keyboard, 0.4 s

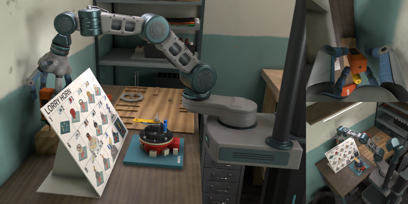R -357 378 1020, -33 94 0, -57 -20 80, 68, tips 0 -43 157, 43 0 157, 0 44 157, -44 0 157. Base. Camera 582, 1 36 93, 100 -2 0

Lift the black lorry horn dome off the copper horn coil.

> d5 r55 q1 thumb 0 -1 0
